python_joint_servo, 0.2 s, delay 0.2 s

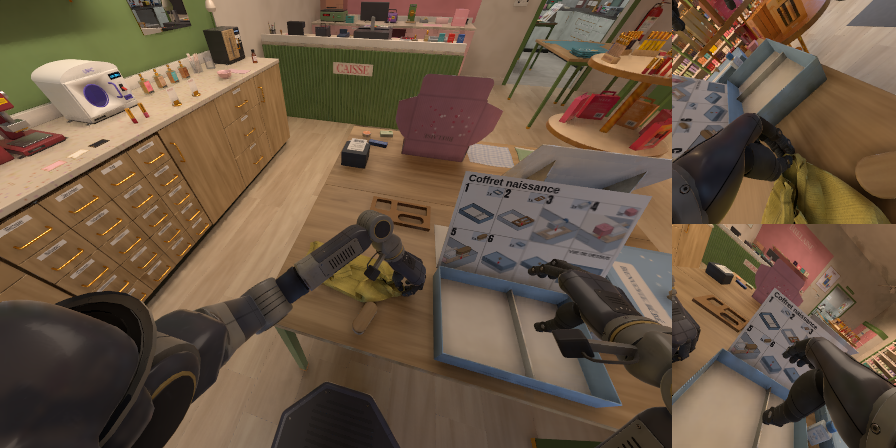R joints 81 21 -41 141 41 -97 -5, 379 -308 213, 34 0 -94, 94 -2 34, 86, tips 15 -3 124, 21 98 125, 4 97 125, -12 98 122, -28 98 106. L joints -2 40 -41 73 57 -82 -55, 440 -93 24, 0 -1 -100, 15 99 -1, 0, tips 14 -42 123, 24 -53 125, 4 -56 125, -13 -55 122, -29 -56 110. Torso joints 580. Base. Head 14 48. Camera 110 19 620, 65 17 -74, 25 -97 0
right.servo_j([1.406, 0.363, -0.717, 2.463, 0.720, -1.696, -0.086])
right.gripper.move(0.086)
right.move_thumb(0.015, -0.003, 0.124)
right.move_index(0.021, 0.098, 0.125)
right.move_middle(0.004, 0.097, 0.125)
right.move_ring(-0.012, 0.098, 0.122)
right.move_little(-0.028, 0.098, 0.106)
left.servo_j([-0.028, 0.700, -0.718, 1.276, 0.987, -1.433, -0.953])
left.gripper.move(0.000)
left.move_thumb(0.014, -0.042, 0.123)
left.move_index(0.024, -0.053, 0.125)
left.move_middle(0.004, -0.056, 0.125)
left.move_ring(-0.013, -0.055, 0.122)
left.move_little(-0.029, -0.056, 0.110)
torso.move(0.580)
base.move(0.000, 0.000, 0.000)
head.move(0.251, 0.830)

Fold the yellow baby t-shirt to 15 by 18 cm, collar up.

right.move_thumb(0.016, -0.004, 0.124)
right.move_index(0.021, 0.097, 0.125)
left.gripper.move(0.032)
left.move_thumb(0.015, -0.023, 0.124)
left.move_index(0.021, -0.070, 0.125)
left.move_middle(0.004, -0.070, 0.125)
left.move_ring(-0.012, -0.070, 0.122)
left.move_little(-0.028, -0.071, 0.110)
